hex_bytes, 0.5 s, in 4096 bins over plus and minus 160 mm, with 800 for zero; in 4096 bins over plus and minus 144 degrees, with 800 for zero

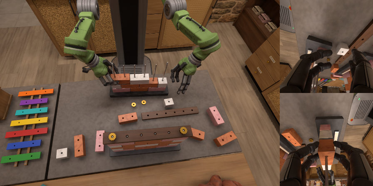R -117 638 430, 46 89 3, -5 -1 100, 33, tips 18 -24 145, 18 25 146, -18 25 145, -18 -25 145. L 204 672 443, -40 90 -16, 39 1 -92, 53, tips 18 75 147, 18 7 135, -18 7 134, -18 74 147. Base. Camera 782, 2 88 48, 100 -2 0

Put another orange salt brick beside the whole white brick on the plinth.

81E80E829800803800AF980067E89F800A128FA800A078F48005F58FA80080080080080080095B800800800800800800800800800800800800800800800
